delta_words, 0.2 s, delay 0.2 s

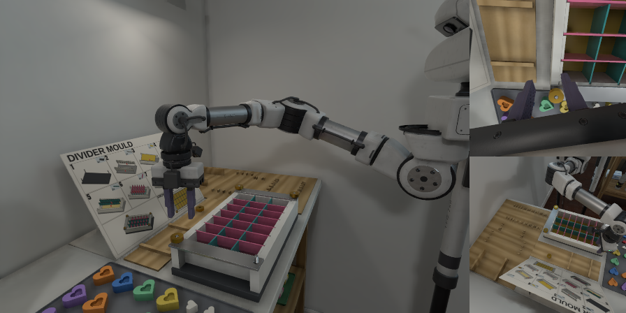R -136 275 567, 0 100 0, 99 1 -17, 40. Base. Camera 397, -1 24 97, 100 3 0

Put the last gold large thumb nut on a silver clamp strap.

R left 1 away 39 ccw 18
